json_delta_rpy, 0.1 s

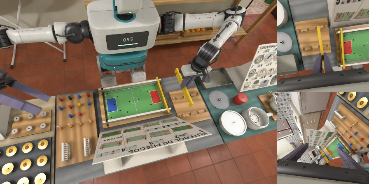R 423 -354 274, 40 75 -53, -67 -16 -73, 128. L 365 271 92, 1 0 -100, 1 -100 0, 9. Base. Camera 672 -116 747, -43 18 -89, 23 97 8

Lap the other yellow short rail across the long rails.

{"right": {"position": {"x": 3.9, "y": 11.4, "z": -6.1}, "rotation": {"roll": 1.5, "pitch": 2.1, "yaw": 0.7}}, "left": {"grip": 0.00}}
